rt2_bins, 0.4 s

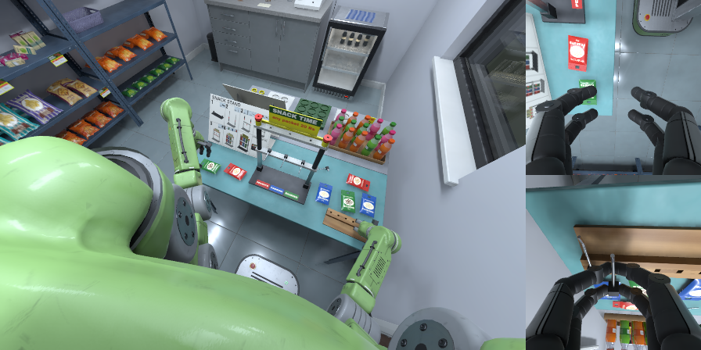R 488 -329 61, 47 -9 -88, 4 100 -8, 0, tips 18 -6 143, 18 4 142, -18 13 146, -18 -13 146. L 405 463 288, 0 0 -100, -100 0 0, 45, tips 18 31 146, 18 -30 146, -18 -30 146, -18 30 146. Base. Camera 95 28 913, 47 21 -86, 40 -92 0

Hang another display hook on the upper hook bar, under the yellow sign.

0 126 155 158 130 129 128 255 128 128 128 128 128 128 128 128 128 128 127 129 128 128 128 128 128 128 164 128 128 128 128 128 128 128 128 128 128 128 128 128 128 128
